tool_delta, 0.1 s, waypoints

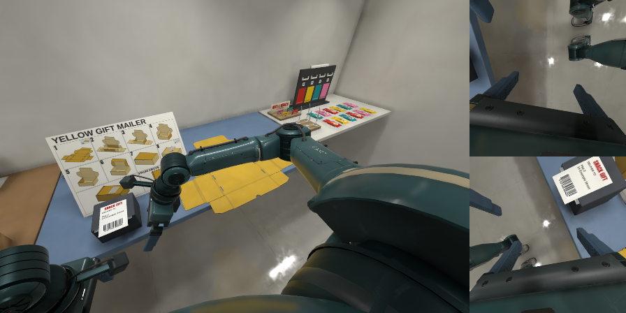R -235 435 257, -48 87 -15, -32 0 95, 110. L -269 447 80, -1 100 5, 31 5 -95, 110. Base. Head -39 37. Camera 551, 0 60 80, 100 0 0

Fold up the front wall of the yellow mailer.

R500500500500501500500 L501501499501500500500 B504468506
